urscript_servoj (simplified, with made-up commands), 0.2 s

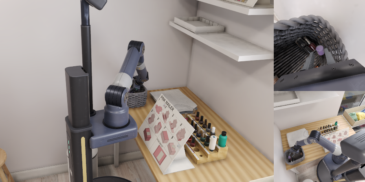R joints -44 63 74 71 35 9, 410 514 89, -9 68 -73, 42 69 59, 36. Torso joints 534. Base. Camera -482 -1271 1034, 42 80 -44, 89 -45 4
servoj([-0.7743, 1.1016, 1.2963, 1.2349, 0.6168, 0.1636])
rq_move(171)
set_torso([0.534])
set_base([0.000, 0.000, 0.0000])

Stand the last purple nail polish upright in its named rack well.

servoj([-0.7785, 1.1104, 1.2878, 1.2373, 0.6141, 0.1642])
